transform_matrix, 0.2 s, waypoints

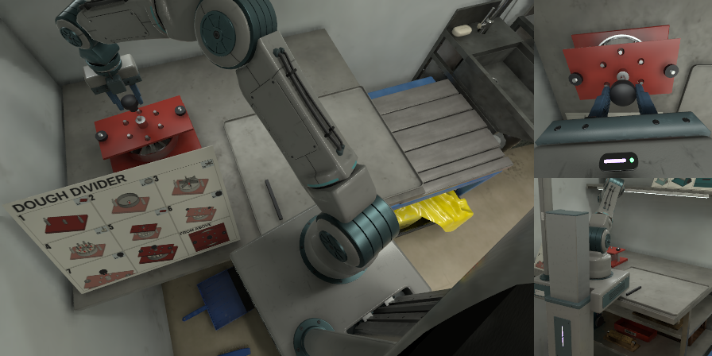R 638 262 195, 0 0 -100, -11 -99 0, 40. Base. Camera 18 224 809, 36 -24 -90, -51 -86 2
matrix: 0.994 -0.114 -0.002 0.638 -0.114 -0.994 -0.002 0.262 -0.002 0.002 -1.000 0.195; gripper: 0.040
base: 0.000 0.000 0.000

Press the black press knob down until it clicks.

matrix: 0.993 -0.114 -0.002 0.637 -0.114 -0.993 -0.002 0.261 -0.002 0.002 -1.000 0.183; gripper: 0.030
